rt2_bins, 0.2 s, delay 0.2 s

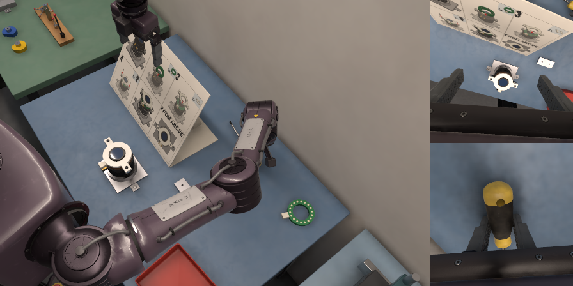R 646 -192 894, 8 18 -98, -91 41 0, 32. L 503 98 1263, 0 0 -100, 0 -100 0, 110. Base. Camera 73 -474 1937, 43 32 -85, 64 -77 4

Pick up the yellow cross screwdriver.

0 127 127 133 128 128 128 255 128 128 128 128 128 128 0 128 128 128
